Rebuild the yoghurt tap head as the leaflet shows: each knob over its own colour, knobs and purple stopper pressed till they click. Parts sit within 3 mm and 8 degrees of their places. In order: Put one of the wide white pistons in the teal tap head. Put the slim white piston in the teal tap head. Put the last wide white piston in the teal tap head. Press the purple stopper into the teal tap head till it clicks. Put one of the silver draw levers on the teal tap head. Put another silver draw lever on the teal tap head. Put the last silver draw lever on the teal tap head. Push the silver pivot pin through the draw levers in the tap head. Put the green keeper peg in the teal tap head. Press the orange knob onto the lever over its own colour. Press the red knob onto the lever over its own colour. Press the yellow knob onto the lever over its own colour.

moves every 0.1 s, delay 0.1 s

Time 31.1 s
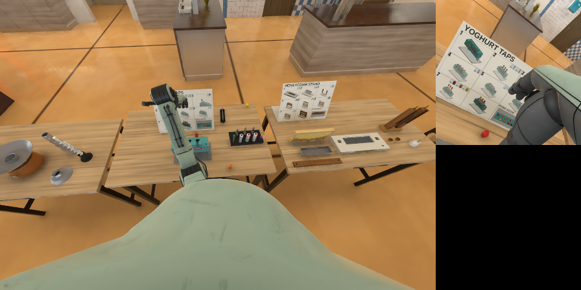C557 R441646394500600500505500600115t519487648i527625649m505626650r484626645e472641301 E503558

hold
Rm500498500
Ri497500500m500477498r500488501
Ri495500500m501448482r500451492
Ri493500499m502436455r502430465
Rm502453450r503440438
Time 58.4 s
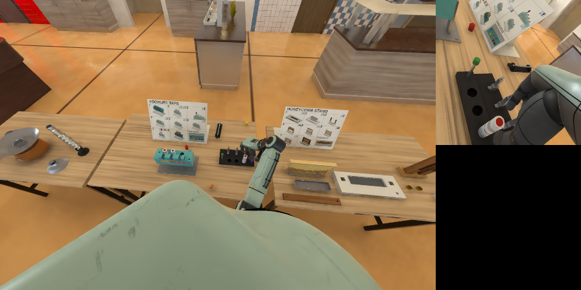C555 R541693369500600501441500580026t519525648i520587650m508553589r486548580e525656273 E553555

R499514500t500504500i500495500
R499513499
R500509499t500503500i500495500
Rt500503500i500495500
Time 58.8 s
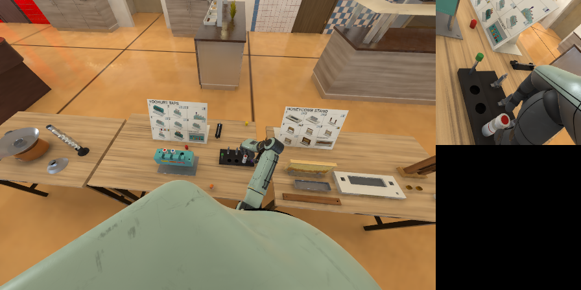C555 R541699369500600500441500580020t519529648i520583650m508553589r486548580e524656272 E553555

R500501500i501495500
Rt500503500i501495500
Rt500503500i501495500
Rt500503500i500495500
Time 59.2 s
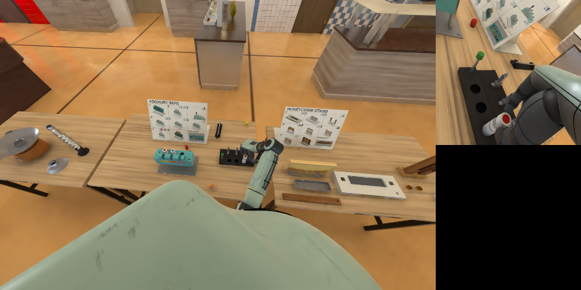C555 R541699369500600501441500580013t520532648i521577650m508553589r486548580e524656272 E553555

Rt500503500i500495500
Rt500503500i500495500
R500498500t500502500i500497499
R500488500t500508498i501492497m500500498r500500497
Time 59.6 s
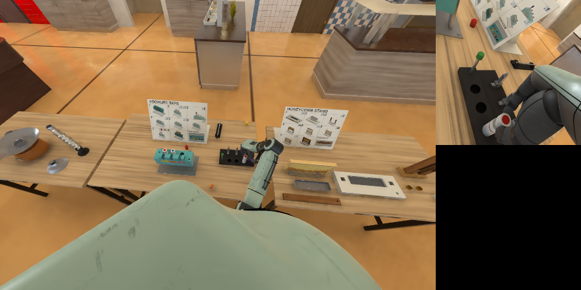C555 R541699369500600501441500580011t519533649i521573651m508553589r486548580e524656272 E553555

R499477500t501514496i502487495m500500496r500500496
R494470499500499500500t501515496i502487496
R485468499500498500500t502515496i502486496m500500496r500500497
R473468499500496500500m500500496r500500497
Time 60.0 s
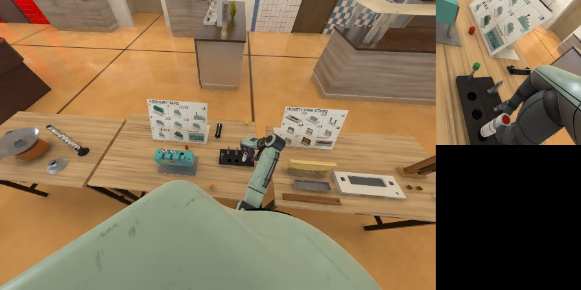C555 R538687369500600501440499580009t519535648i521572650m508553585r486548576e524656274 E553555

R462469499500494500500m500500496r500500497
R456472499499493500500m500500496r500501497
R454475499499493501500m500500496r500501497
R453477500500493501500
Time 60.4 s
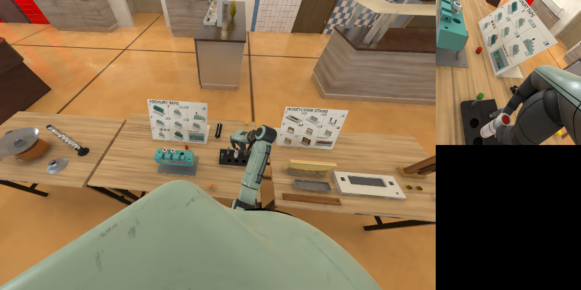C555 R519674368501600501432500573009t519535648i521572650m508553580r486549572e519655276 E553555

R452479500500493501500m500500497r500501497
R451480499499492501500
R451482499499492501500m500501497r500501498
R450484500500492500500
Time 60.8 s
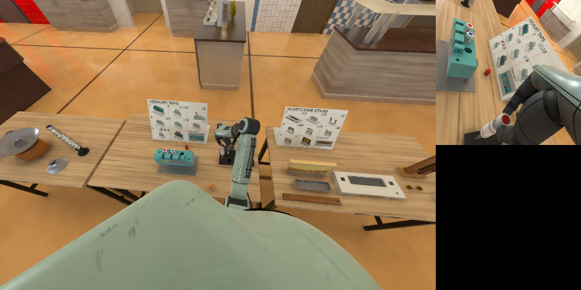C555 R498665368501600500424500565009t519535648i521572650m508553577r486550569e513654280 E553555

R450485500500492500500r500501499
R449487499500492501500
R449488499500492501500
R449490499500492501500
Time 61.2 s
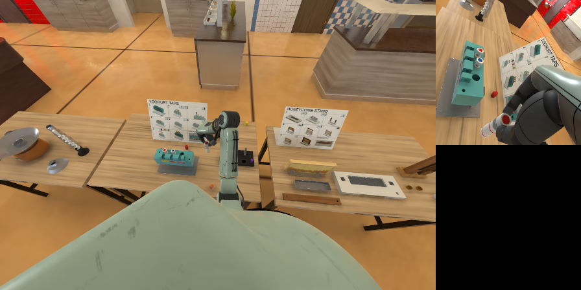C555 R475659367501600501417501555009t519535648i521572650m508554575r486551568e505652285 E553555

R449493499500492501500
R449496499500492501500
R451499498500493501500
R458503498500494501500
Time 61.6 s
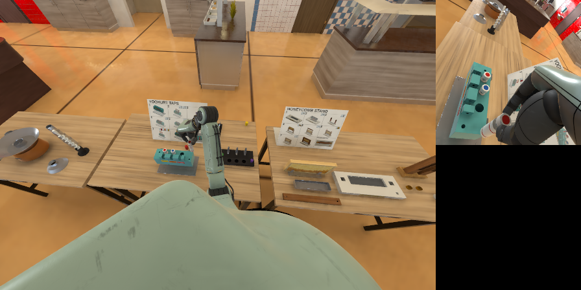C555 R452657367501600500411501545009t519535648i521572650m508554575r486551568e496649289 E553555

R466507498500495501500
R479511498
R490512499500499501500
R497508499
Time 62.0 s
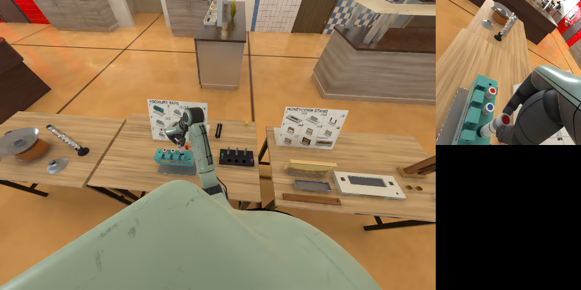C555 R441662366501600500408501540009t519535648i521572650m508554575r486551568e492649289 E553555

hold
hold
Rt503515496
hold
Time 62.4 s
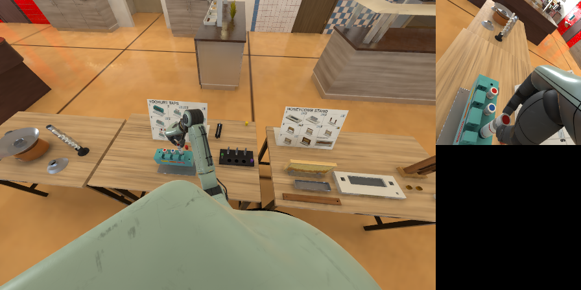C555 R441662366500600500408500540009t519535648i521572650m508554575r486551568e492649288 E553555

R500502501
R500505501501500501500
R500507500
R500509500500500500500
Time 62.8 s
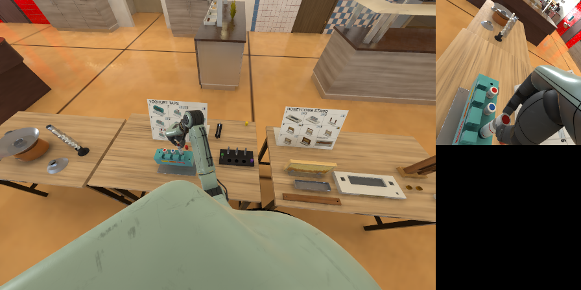C555 R441664366499600501408499540009t520535648i521572650m508554575r486551568e493650287 E553555

R500512500
R500516500
R500522500
R500526499
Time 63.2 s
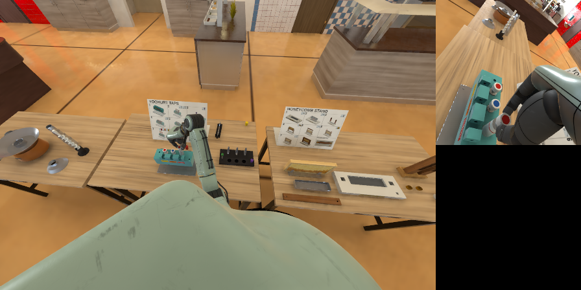C555 R441672366500600500408500540009t520535648i521572650m508554575r486551568e493651284 E553555

R500523499
R500517500
R500509500
hold
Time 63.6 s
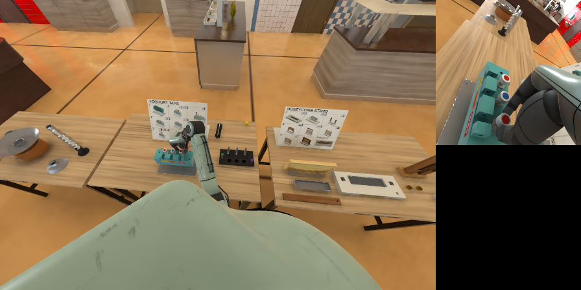C555 R441680366500600500408500540009t520535648i521572650m508554575r486551568e494653282 E553555

hold
R500501500t502511498i502489497
Rt501504499i501496499
Rt500499500i500501500
